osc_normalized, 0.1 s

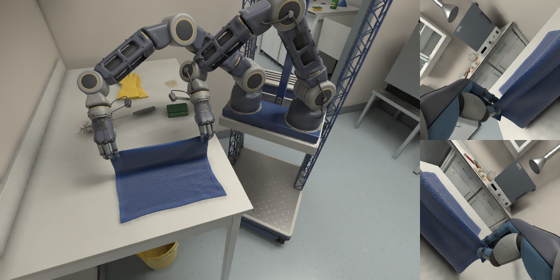R 792 -343 117, 13 14 -98, 68 71 19, 1, tips 13 26 104, 18 40 105, 3 38 105, -10 39 103. L 592 -144 116, 13 14 -98, -68 -71 -19, 0, tips 12 -31 105, 19 -43 106, 1 -42 105, -10 -38 102. Camera 1091 129 616, -67 -33 -67, -46 89 1

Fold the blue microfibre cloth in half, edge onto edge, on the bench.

[0.067, 0.069, -0.040, 0.024, -0.018, -0.001, 1.00, 0.000, 0.000, 0.000, 0.000, 0.000, 0.000, 0.000, 0.000, 0.000, 0.000, 0.000, 0.000, 0.064, 0.065, -0.043, 0.013, -0.026, -0.003, 1.00, 0.000, 0.000, 0.000, 0.000, 0.000, 0.000, 0.000, 0.000, 0.000, 0.000, 0.000, 0.000]
